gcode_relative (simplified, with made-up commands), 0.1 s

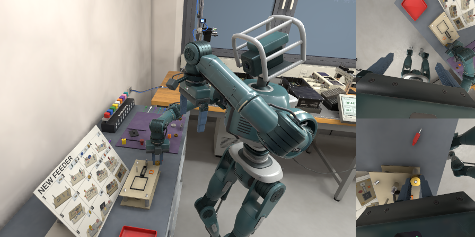R 413 -179 81, 0 1 -100, -96 27 0, 23. L 403 105 476, 0 0 -100, 0 -100 0, 110. Base. Camera 721 656 824, -39 -79 -48, -91 41 5

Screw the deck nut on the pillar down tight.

T1 G91 G1 X0.0 Y0.0 Z0.0 A0.0 B0.0 C0.0 S17.0
